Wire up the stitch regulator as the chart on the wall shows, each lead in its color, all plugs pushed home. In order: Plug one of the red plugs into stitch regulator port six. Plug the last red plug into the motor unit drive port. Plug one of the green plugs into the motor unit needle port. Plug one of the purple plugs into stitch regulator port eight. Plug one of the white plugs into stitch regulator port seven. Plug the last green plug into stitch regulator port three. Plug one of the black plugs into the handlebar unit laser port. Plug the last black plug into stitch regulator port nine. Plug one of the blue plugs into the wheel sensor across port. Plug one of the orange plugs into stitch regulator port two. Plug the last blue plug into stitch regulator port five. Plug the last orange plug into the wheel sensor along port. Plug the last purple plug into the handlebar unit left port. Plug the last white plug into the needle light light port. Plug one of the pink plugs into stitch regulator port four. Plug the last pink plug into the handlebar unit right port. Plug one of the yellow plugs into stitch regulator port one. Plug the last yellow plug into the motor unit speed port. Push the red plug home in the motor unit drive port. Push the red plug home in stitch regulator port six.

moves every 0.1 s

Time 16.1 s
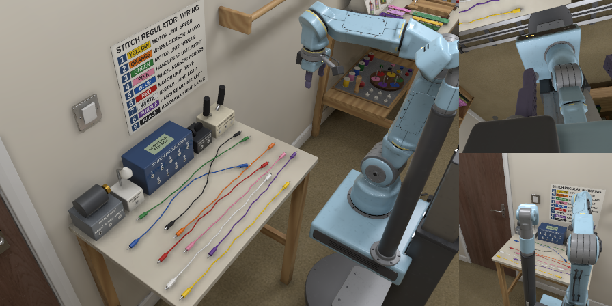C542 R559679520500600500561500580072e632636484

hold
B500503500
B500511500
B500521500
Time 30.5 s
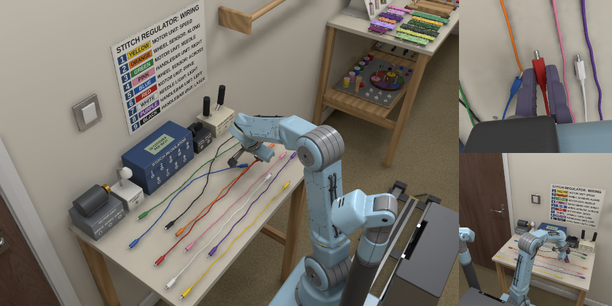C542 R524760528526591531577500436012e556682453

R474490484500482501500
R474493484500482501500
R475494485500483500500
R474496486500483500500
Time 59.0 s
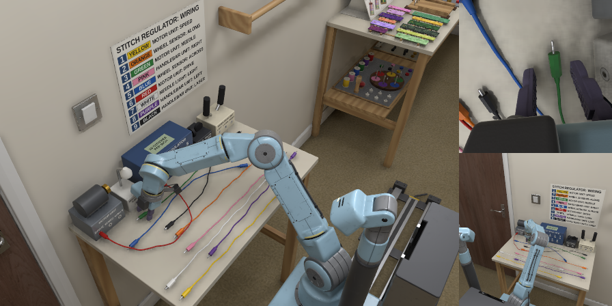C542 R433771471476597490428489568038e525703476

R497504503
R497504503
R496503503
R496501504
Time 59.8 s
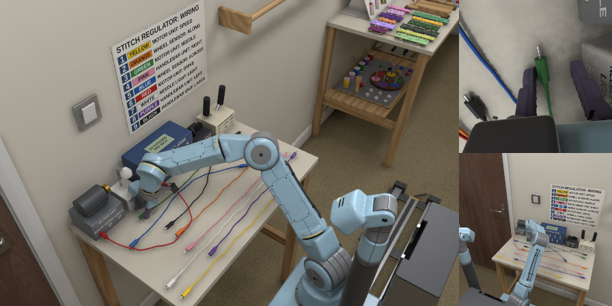C542 R430772473476597490428489568038e522705477

R499500500
hold
hold
R500500500499500500463
hold
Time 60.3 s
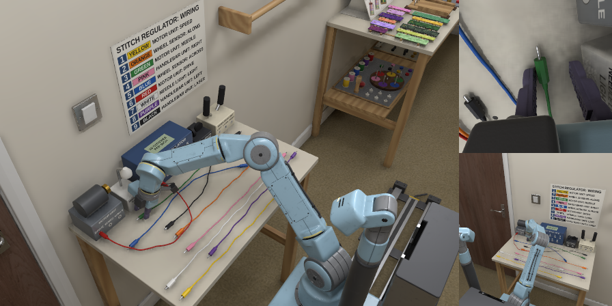C542 R430772473476596489428490569032e522705478

hold
hold
hold
hold
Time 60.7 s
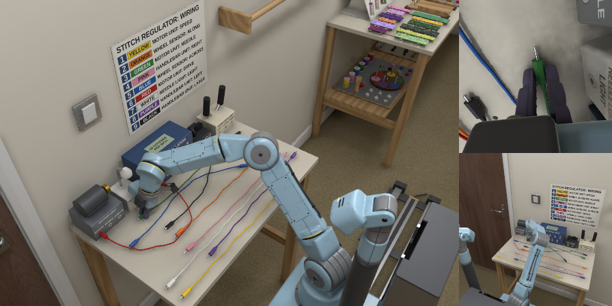C542 R430772473476596489428490569012e522705478

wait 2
R503499498
R506497494
R509493490
R510491487500501500500
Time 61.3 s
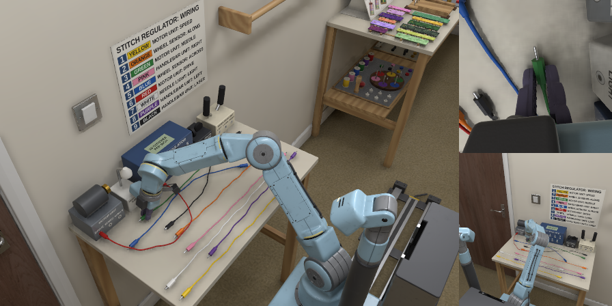C542 R432771471476596489428490569012e524703476

R507489486500506499500
R502488488499511499500
R499490490499514499500
R498492492499516499500
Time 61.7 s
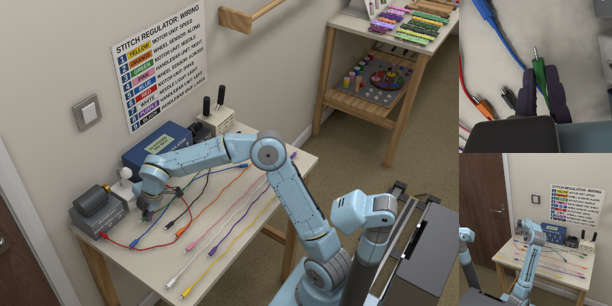C542 R434766465476597492439491578012e526699471

R497493493498517499500
R497495494498517499500
R496496495499516499500
R496497495499517499500e497499493
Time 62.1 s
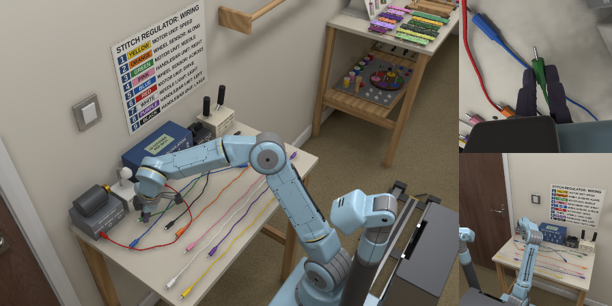C542 R432764463475597496460494592012e525697466

R496498495499517499500
R496500495499517500500
R496501495499516500500
R496502496499516500500
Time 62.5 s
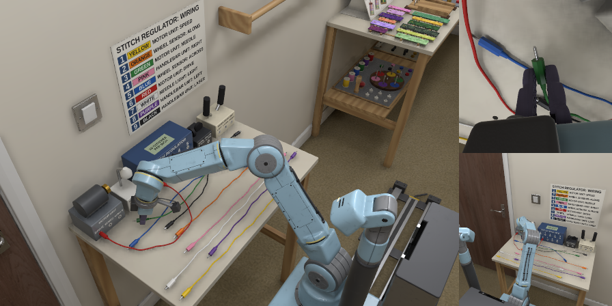C542 R430763461475597500485496599012e523697462

R495502497499517500500
R495501496499517500500
R495501497498517500500
R495502498498517500500
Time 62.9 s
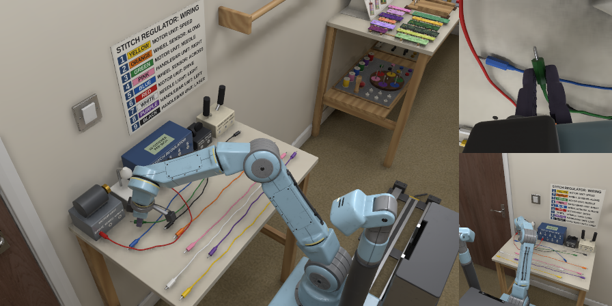C542 R428764459476597504511498599012e520697458

R495503498499517500500
R494503497499517500500
R494503498499517500500
R493503500500516500500
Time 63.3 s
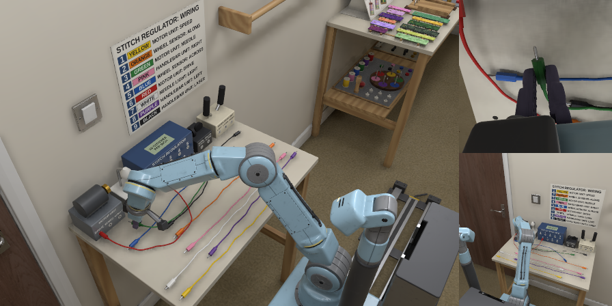C542 R426765459478597509537500593012e517698455

R491504502500515500500
R489505504500514500500
R488506507500511500500
R488505507500509500500
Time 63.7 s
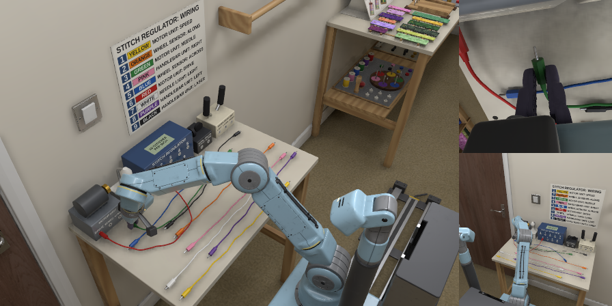C542 R421767460480597513555500584012e511701453

R491503506500506500500
R494502504500504500500
R497501502
hold
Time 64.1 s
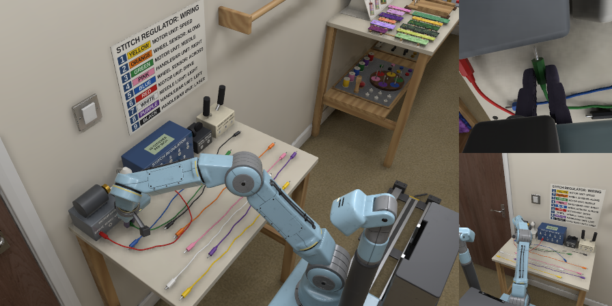C542 R418768462481597514561500580012e508704453

hold
hold
hold
hold
R499500501
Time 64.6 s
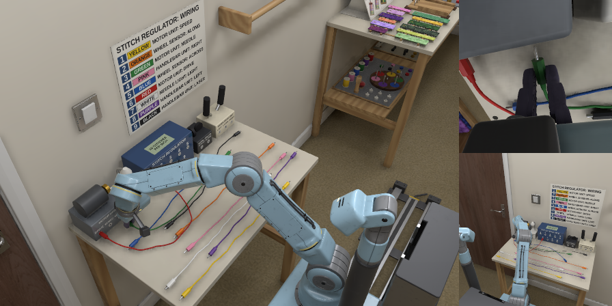C542 R418768462481597514560500580012e508704453

R498499502
R497499503
R497500504
R497500504
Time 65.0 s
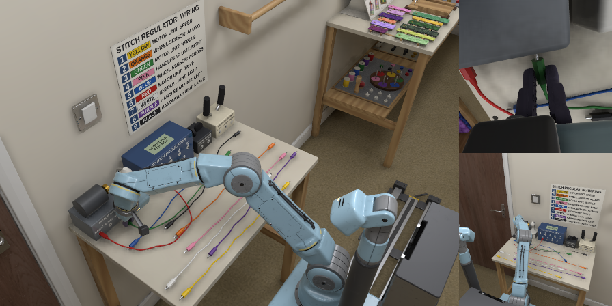C542 R417768463481597514560500580012e507705454

R497500503
R496500502
R496500502
R497500502
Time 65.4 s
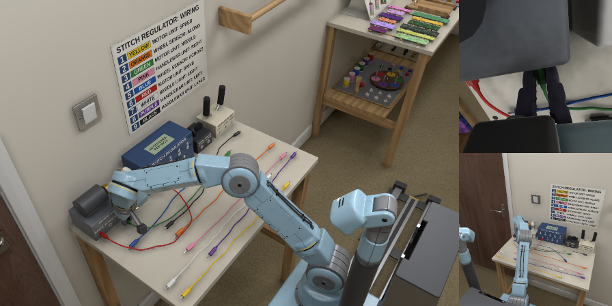C542 R416768465481597514560500580012e506706454

R498500502
R497500503
R497500503
R497500503
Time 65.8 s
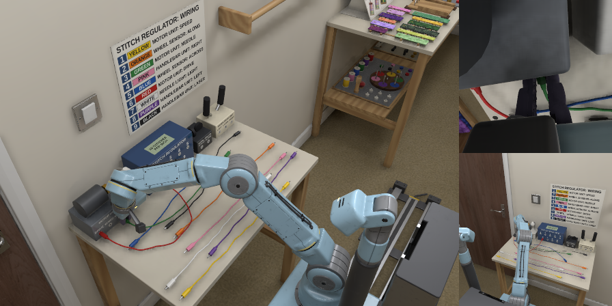C542 R415768465481597514560500580012e505707454

R497500503
R497500504
R496500504
R495500505
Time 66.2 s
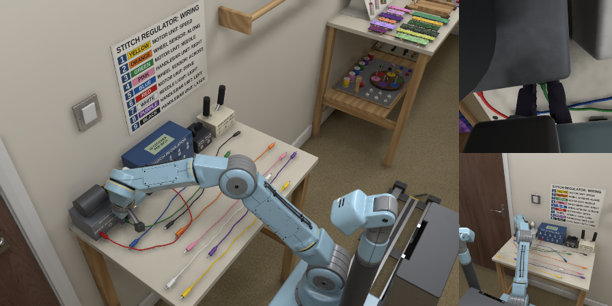C542 R414768466482597514561500580012e504708454

R495500505501500501500
R495500505
hold
hold
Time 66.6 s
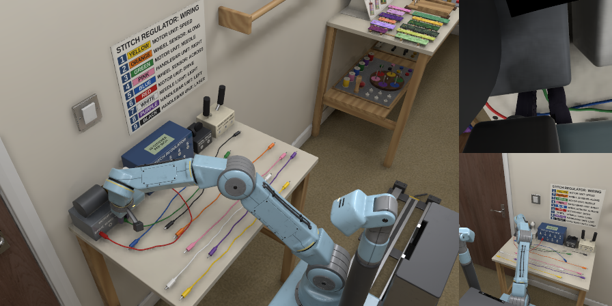C542 R413768466482597514561500579012e503709455

hold
R499500502
R500500501
R501500501
R502499500
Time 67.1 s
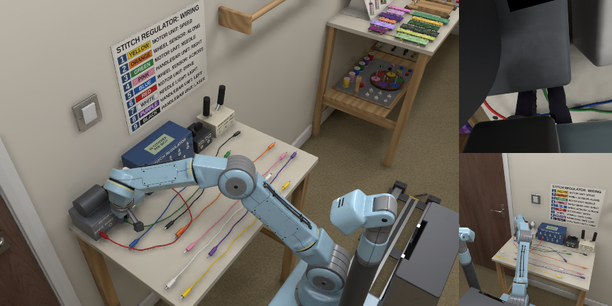C542 R413768466481597514560500580012e504708455

hold
hold
hold
R501499500500501500515
R500499500500501500508
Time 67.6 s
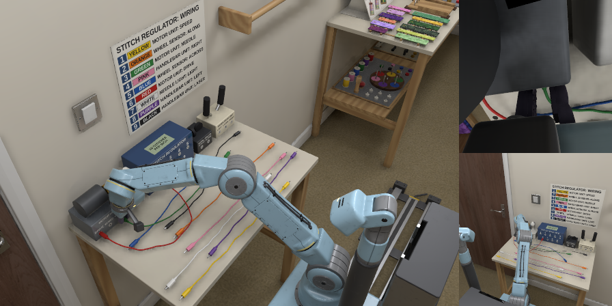C542 R413768466480597514560500580014e504708455

R500500500
hold
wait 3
R501496499
R502492499
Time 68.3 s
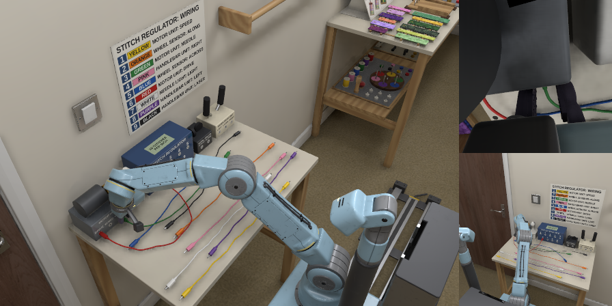C542 R413768466481597514561500579020e504708454

R504485497
R505481495500499500500
R512478492500497500500
R520478489501495501500
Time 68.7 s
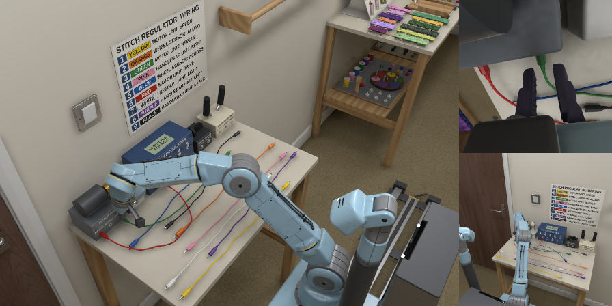C542 R416760464480597514559500581020e508704453

R527481488501490502500e532475500
R531485488501486502500
R532488491501484503500
R530489490501483503500
